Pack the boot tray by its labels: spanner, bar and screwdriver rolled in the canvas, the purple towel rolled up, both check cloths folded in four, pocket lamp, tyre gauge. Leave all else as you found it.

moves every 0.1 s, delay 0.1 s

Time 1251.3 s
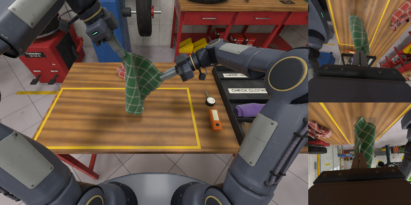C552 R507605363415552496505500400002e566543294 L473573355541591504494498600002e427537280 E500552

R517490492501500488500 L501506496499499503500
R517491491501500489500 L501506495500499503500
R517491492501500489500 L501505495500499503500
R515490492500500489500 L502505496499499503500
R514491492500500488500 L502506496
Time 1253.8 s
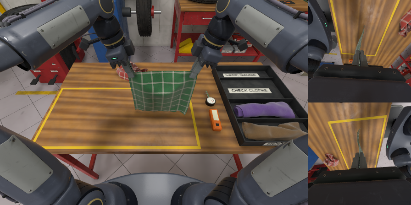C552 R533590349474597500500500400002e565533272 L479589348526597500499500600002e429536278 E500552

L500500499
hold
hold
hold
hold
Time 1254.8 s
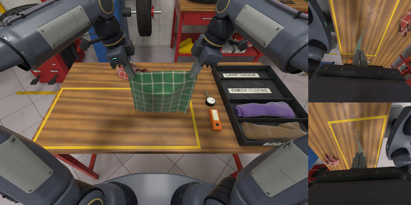C552 R533590349474597500500500400002e565533272 L479589348526597500499500600002e429536278 E500552

hold
hold
hold
hold
hold
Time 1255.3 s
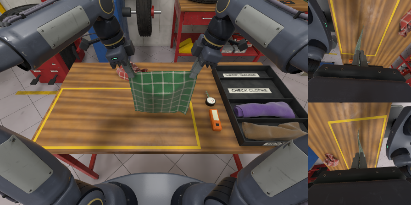C552 R533590349474597500500500400002e565533272 L479589348526597500499500600002e429536278 E500552

hold
R500502502500500499500 L500502503500500501500
R500506507500500498500 L499506507500500502500
R501510512500500497500e488502512 L498510512500500503500
R502512515501500497500 L498512515500500503500
R501514516501500497500 L498514515501500503500
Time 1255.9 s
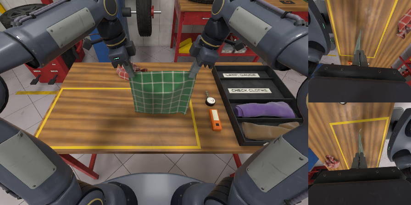C552 R533592352477597499500499400002e562534275 L479591351523597500499500600002e430537281 E500552

R501515515501500498500 L499514515502500502500
R500514515502500500500 L499515514502500500500
R500514515503501500500 L499515514502500500500
R500514515 L500514514502500500500
R501515515502500500500 L500515515502500500500
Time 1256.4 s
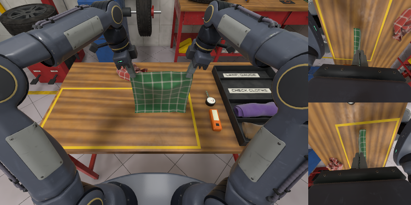C552 R534601362480598502500503400002e558536282 L478600361521598503499498600002e433539288 E500552

R501515515502500500500 L499515515502500500500
R500515514502500500500 L499515515502500500500
R500515514502500500500 L500515515503500500500e500508514
R500514515503500500500 L501515515503500500500
R500514516503500500500 L500515515503500500500
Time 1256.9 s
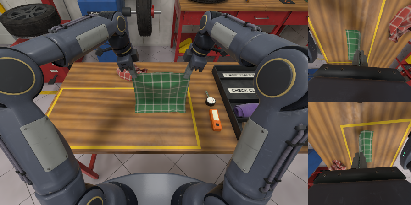C552 R534610370480598505500506400002e556539290 L478609370521598506499494600002e434543294 E500552

R500514517503500500500 L500514515
R500514517503500500500 L500514515502500500500
R501514516503500500500 L500514516503500500500
R501514516 L500514516503500500500
R501514516502500500500 L500513516503500500500
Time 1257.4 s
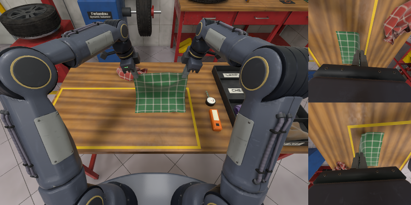C552 R534618380480597510501510401002e554543297 L478618379521597510499490599002e435547301 E500552

R500513514503500500500 L500512514503500500500
R499511511 L500510512
R500507508502501500500 L500507508502500500500
R500505505 L500506505
R500502501501500500500 L500502502
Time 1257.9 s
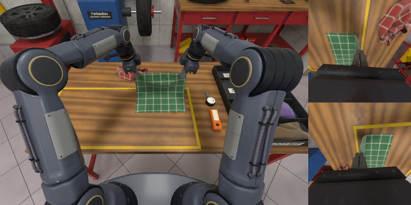C552 R534624387480597513500513401002e552547303 L478624385521597514499486599002e437551306 E500552

hold
hold
hold
R500500497502500500500 L501501496502500500500
R500502494504500500500 L501503493504500500500
R500503490506500500500 L500504490506500500500
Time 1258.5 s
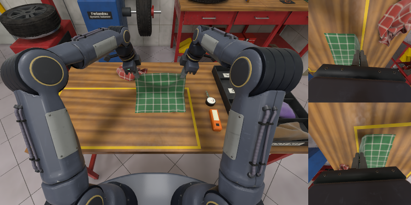C552 R534625387480597514500515401002e553547302 L478624386521597515499485599002e437551306 E500552

R501505487507500500500 L500505488507500500500
R501507485508500500500 L500506487508500500500
R500507486508500500500 L500507486507500500500
R500507486507500500500 L500507486507500500500
R500507486507500500500 L500507486508500500500
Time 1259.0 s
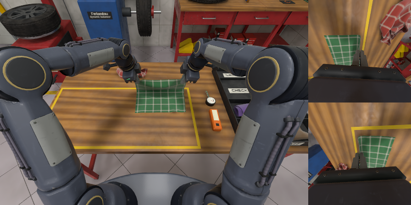C552 R534629381479594527500528404002e556541294 L479628380521594527499473596002e434545298 E500552

R500508486508500500500 L500507486508500500500
R501508486508500500500 L500507487508501500500
R501508487508500500500 L499508487508500500500
R501508487508500500500 L499509487508500500500
R501508487507500500500 L499508487508500500500
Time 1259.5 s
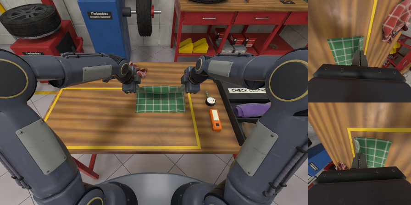C552 R534633374479589541500541409002e559537286 L478633373521589541499458591002e433540290 E500552

R500507488507500500500 L500508487507500500500
R500508487508500500500 L500509486507500500500
R500510487508500500500 L499509486508500500500
R500511486508500500500 L500510486508500500500
R501510486508500500500 L500511486507500500500
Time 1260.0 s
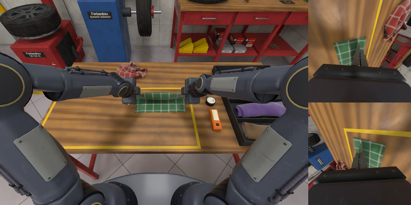C552 R535639367479582553500554416002e562536281 L478638366521582553499446584002e438537284 E500552

R501510487507500500500 L500511486507500500500
R501511488507500500500 L500511486508500501500
R500512488508500500500 L500511488508499501500
R500512488508500500500 L499510490508499500500
R499511490507500500500 L499511492508500500500
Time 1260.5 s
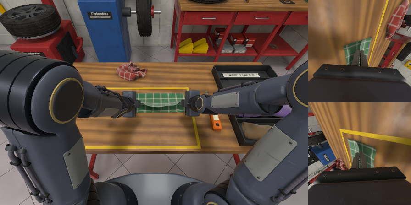C552 R535644361479575563500565424002e565537283 L478644359521575563500436577002e464535278 E500552

R499510491506500500500 L499510493507500500500
R500508493504500500500 L499508494505500500500
R500505495503500500500 L499506495503500500500
R499503497 L500503496
hold
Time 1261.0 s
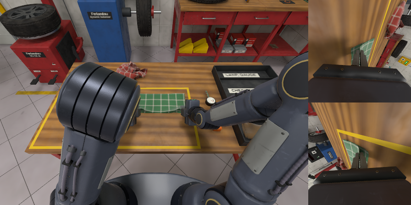C552 R535650356479567571500573432002e565539288 L478649355521567572499427568002e482541280 E500552

hold
hold
R500499499500500500514 L500499500500500500514
R500498500500500500509 L500498499500500500509
R500497500 L499498499
R500497499 L499498499
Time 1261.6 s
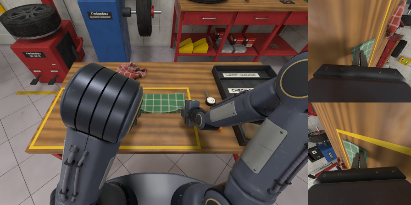C552 R535650356479567571500573432002e565539288 L478649355521567572499427568004e482541279 E500552

R500497498 L499497498
R500496496 L499496496
R501495493 L498496494
R502495491 L497496492
R503493488 L496494489e499496489
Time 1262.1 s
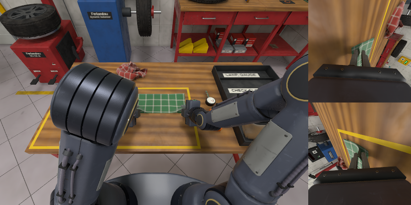C552 R535649355479567571500573432011e566538286 L478648354521567572499427568011e480540278 E500552

R503492486500500500503 L496492486500500500504e495493486
R503489487497500500500 L497490487497500500500e478487483
R502488490493500500506 L497488489493500500506e461483482
R501486492491500500500 L497485491491500500500
R501486493491500500508 L498486492491500500500
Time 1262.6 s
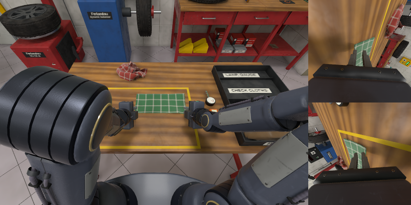C552 R537644349479570568500569428011e569535275 L476643348521570568499430572017e470534270 E500552

R501487493492500499500 L498487493491500500500
R501488494493500500500 L498487494493500500503
R500490495495500500500 L498489495495500500500
R501493496497500500500 L500493496497500500500
L500496498
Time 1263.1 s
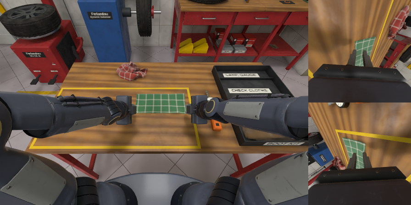C552 R538638346479579558500559419019e565532263 L475637344521579558500441581020e444530264 E500552

R501499499499500500504
hold
hold
R500499499501500500497
hold
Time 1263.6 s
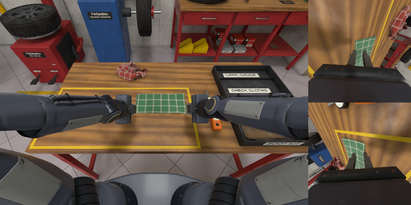C552 R538637345479580556500557418023e564531262 L475636344521580557499442582020e442531264 E500552

hold
R499499499500500500507
hold
hold
hold
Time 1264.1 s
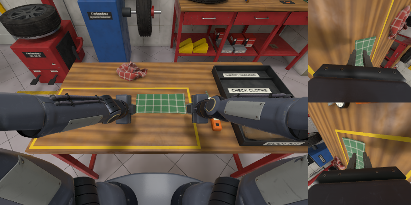C552 R538637345479580556500558418020e565531262 L475636344521580557499442582020e442531264 E500552

R498499501499497498500 L497498501499502502500
R495498503498494495503 L493496505499505504505
R492497506498491493500 L488493509498508506500
R491497506497489492503 L487491510498509508504
R491497507497488491500 L486491510498510508500
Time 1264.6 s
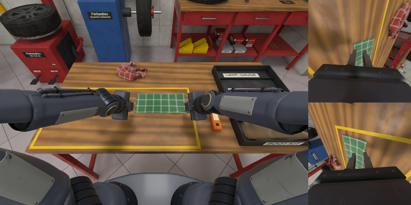C552 R536636347480583552513555417026e561531264 L472634347520583553511445583020e435532266 E500552

R490496507497487491500 L486491511498511508500
R490497507497487491500 L486491512498510508500
R491497507497488491504 L487491512498510509503
R490497507496488491500 L486492512498510509500
R490496507496488491500 L486493512498510508504
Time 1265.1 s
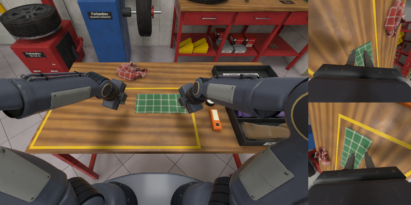C552 R530635352484589542542544421030e553531268 L464630354515588546535452580024e429533268 E500552

R491496507497488491500 L486492512498510508500
R491497507497488491505 L486492512498510509500
R491498507497487491500 L487492512498510509500
R491499507497487492500 L489492513498510509503
R491501506496487493500 L492492513498511508500
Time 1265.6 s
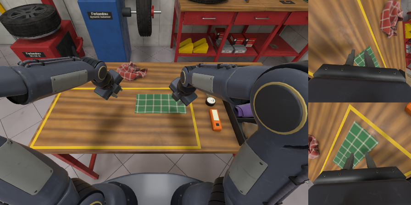C552 R525633356491594533566530431035e545532274 L457626361509591540557462573031e429534272 E500552

R490503506496486495500 L494494513498512507500
R489505506495486496500 L497495515498512506500
R489506505495486497503 L500496515499511505500
R489506506495486497500 L501496516499512505500
R490506506495485497505 L502495517498512505504
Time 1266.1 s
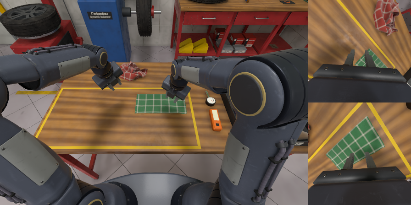C552 R520636359492597523583519447035e541536282 L454623368507594535574472561031e431536279 E500552

R490506506495485497500 L502496517498512505500
R490506506495486496500 L502497516499512505505
R489507506495486496500 L502496516499512505500
R490507505495486497500 L502496516499512505500
R490507505495486497500 L502497517498512505500
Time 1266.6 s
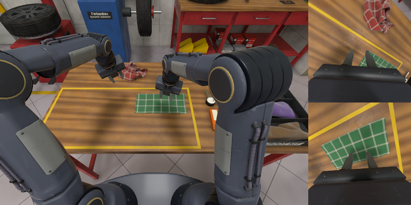C552 R513640363495599510596507474040e537541292 L455621379505595530590483540036e433540289 E500552

R490507505495486497503 L501497516498512505503
R491509505495486497500 L501496516499512506500
R493511504496488497500 L501496516499512505500
R495515502498492498500 L502496515499511505500
R498518501 L501497513499509504500
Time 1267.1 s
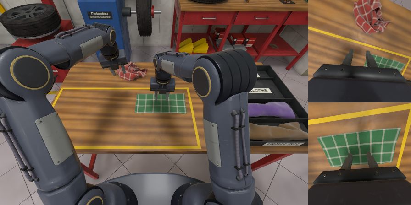C552 R508646366500600500600500498043e532548301 L456620388502597526598493519039e435545298 E500552

R499516500500500500500 L502497509499507503500
R499512499 L501498506500505502500
R499506499
hold
L500499499
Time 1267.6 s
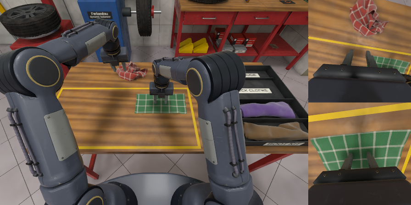C552 R508652366500600500600500499043e530551304 L456619392501597525600497509039e437548303 E500552

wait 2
R501501499
R501502499
R500503499 L501499499
R500503498
R501502498
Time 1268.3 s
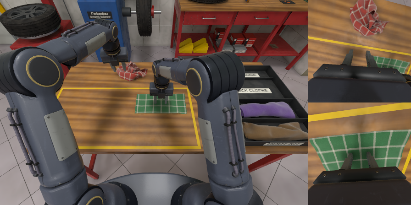C552 R508653366500600500600500499043e530551305 L456619392501597525600497509039e437548303 E500552

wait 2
R501501499500500500492
R502501499500500500490
R503501499
R503501499
R503501498
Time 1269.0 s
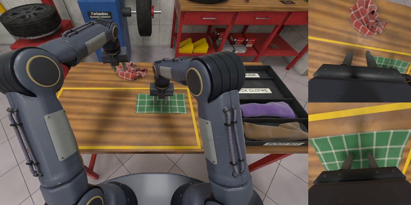C552 R508654366500600500600500499043e530551305 L456619392501597525600497509039e437548303 E500552

R503501498
R503501499
R503501499500500500490
R503501499500500500490
R502501499500500500490
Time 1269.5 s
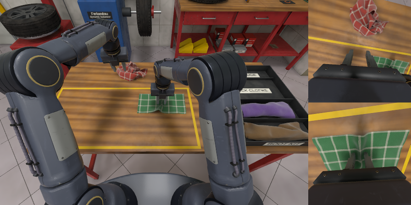C552 R509654366500600500600500499024e531551305 L456619392501597525600497509039e437548303 E500552

R502500499500500500490
R503500499500500500492
hold
R503500499500500500495
R503501499e496502501
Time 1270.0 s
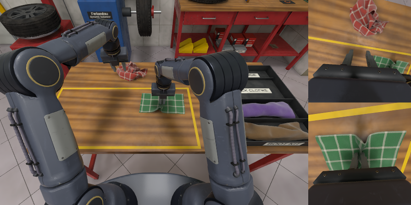C552 R510653366500600500600500499008e531551304 L456619392501597525600497509039e437548303 E500552

Re496502501
hold
hold
R502495499
R502488499
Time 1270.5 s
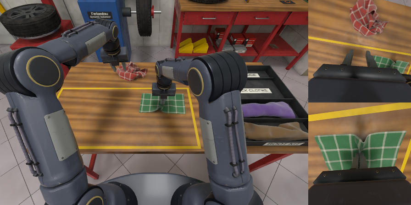C552 R510653366499600500600501499002e531551304 L456619392501597525600497509039e437548303 E500552

R501482499
R500477499
R500475499
R500475499
R501475499
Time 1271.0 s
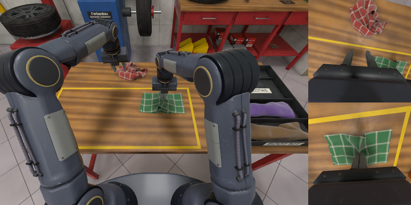C552 R511644366500600501600500499002e533547300 L456619392501597525600497509039e437548303 E500552

R501475499
R501476500
R502476500
R503475500
R503475500
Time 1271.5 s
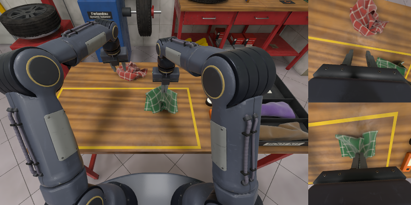C552 R511629366499600501600501499002e535544296 L456619392501597525600497509039e437548303 E500552

R504476501
R504476501
R505476501500499500500
R505477501
R505479501
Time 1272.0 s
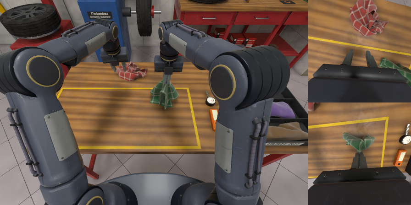C552 R513616367500600500600500500002e538542294 L456619392501597525600497509039e437548303 E500552

R505481501
R504486500
R503490499
R502495499500499499500
hold
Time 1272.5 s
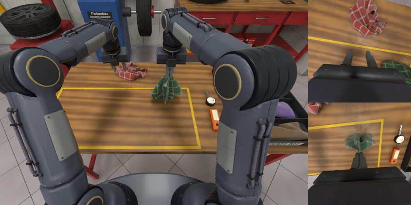C552 R515608368500600500600500500002e539541293 L456619392501597525600497509039e437548303 E500552

R500500499500500500500
hold
hold
R500499499
hold
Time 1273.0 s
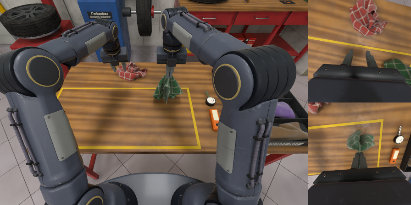C552 R515608368500600500600500500002e539541293 L456619392501597525600497509039e437548303 E500552

hold
hold
hold
hold
hold
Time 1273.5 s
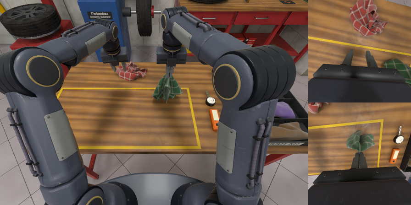C552 R515608368500600500600500500002e539541293 L456619392501597525600497509039e437548303 E500552

hold
hold
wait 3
R500500502500496500500 L500500497500503501500
R499500505501491500500 L500501495500506501500
R498501508501487499500 L499501493500508501500
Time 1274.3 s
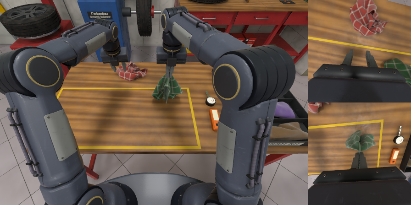C552 R515608369500600500600500503002e539542294 L456619392500597525600498508039e437548303 E500552

R498501509502484499500 L499501492500509500500
R499501511502482499500 L499501491500510500500
R499502511502482499500 L500501491501510501500
R499502510502483499500 L500501491501510501500
R498501510502482499500 L500501491500511501500
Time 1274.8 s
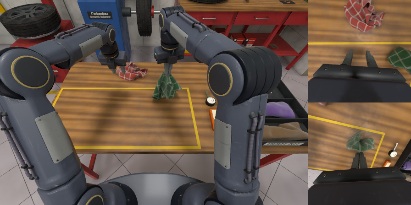C552 R514609374501600503595498532002e539545298 L455620388504597525600499490039e434546300 E500552

R498501510502482499500 L499501491500510501500
R498503511502482499500 L499501491500510501500
R498502511502483500500 L499501490500511501500
R498501510502483499500 L499502490501510501500
R499501510502483499500 L499501491501510501500
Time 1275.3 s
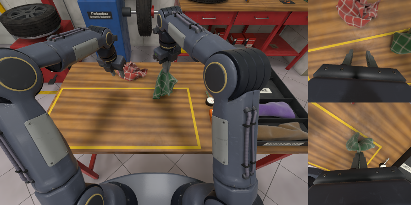C552 R513610381501600507578495562002e539548303 L455621383507597524595501470039e430545296 E500552

R499501510502482499500 L500501491500510500500
R499501510502482499500 L500501491500510500500
R498501510502483499500 L498501491500510501500
R498503508502483499500 L499501490500511501500
R497505507502482498500 L499501491500511501500
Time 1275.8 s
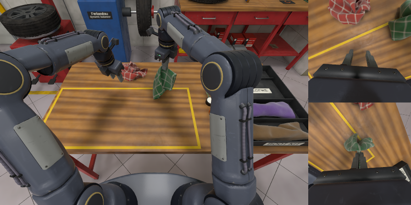C552 R512611386501599510556491583002e539551307 L454622379510597523589502454039e427544293 E500552

R497505506502482498500 L499501491501510501500
R497504506503483498500 L499501491501510501500
R497505505503483498500 L501502491500510501500
R498506505503483497500 L502502491500510501500
R498506502502483497500e498501501 L502502492500510501500
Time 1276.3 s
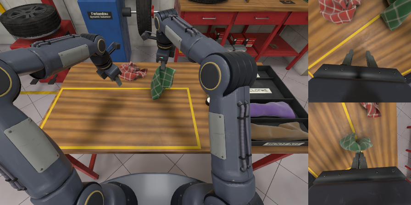C552 R510614391500599515521486597002e539553310 L454624374513597522576504435039e424543290 E500552

R498507498502485498500e500498498 L503501492501511500500
R499510492504491499500e504492492 L504501493501511500500
R500513487505497500500e506487486 L505502493501510500500
R500515483505500500500 L506502493501510500500
R500517481505500500500 L506503493502511501500
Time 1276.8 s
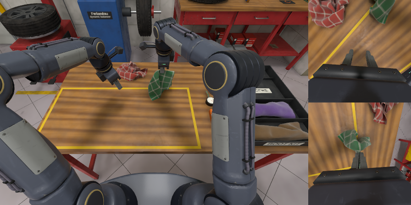C552 R509620389500598521500479598002e541550306 L455625371516597520562506422039e422543288 E500552

R501517480505500500500 L506503494502510501500
R501516480506500500500 L506502495501510500500
R501516480506500500500 L507503494501510500500
R501516481506500500500 L506503494501510500500
R501516481506500500500 L507503494501511500500
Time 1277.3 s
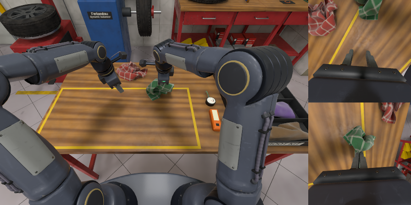C552 R509630379500595531500469595002e543543297 L459627368520596519545508411039e421543288 E500552

R502516480506500500500 L507503494501511500503
R501516480506500500500 L507503494502510500500
R501516480506500500500 L507503494502510500500
R501516480506500500500 L506503494501510501500
R501516480506500500500 L506503494501510501495
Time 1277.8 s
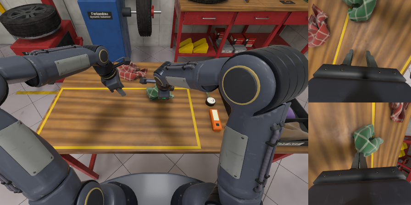C552 R510639369500591542500458591002e541539289 L462629365523596517526511404042e420544288 E500552

R500516480506500500500 L506503494501510500500
R500515481507500500500 L505502494501510500500
R501514483506500499500 L505502494501509500505
R501512485505500499500 L505502495501508500500
R500509488504500500500 L504501496501506500500
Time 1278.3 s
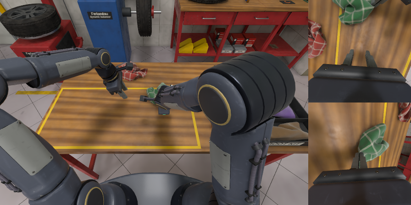C552 R510648359500585552500448585002e527538281 L465631363525596514508513401037e419545289 E500552

R500505491 L503500497501504500500
R501502495501500500500 L502500498
hold
hold
hold
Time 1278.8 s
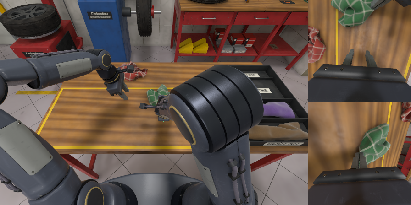C552 R510651355500583556500444583002e519539276 L466632362526596513501514401037e418545289 E500552

hold
hold
R500494501498500500500 L501497498500501498500
R500488502496500500500 L501495498499501495500
R501482503494500500500 L501494498498500493500
R501477504493500500500 L501493497498500491500
